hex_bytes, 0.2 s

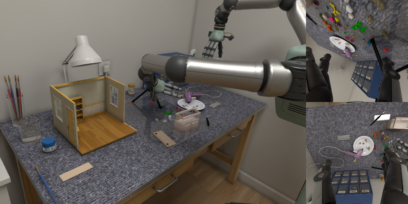R 373 237 1241, 0 100 0, -72 0 -70, 126, tips 0 -75 145, 23 74 147, 0 74 147, -23 74 147. L 102 463 1134, 48 69 54, -87 31 38, 126, tips 0 75 145, 23 -103 129, 0 -74 147, -23 -103 129. Camera 573, 3 41 91, 100 -8 0

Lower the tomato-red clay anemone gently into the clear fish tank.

8018057FF8008008000008008008008008008008008008008008008007C28E087E7DC6B9780000800800800800800800800800800800800800
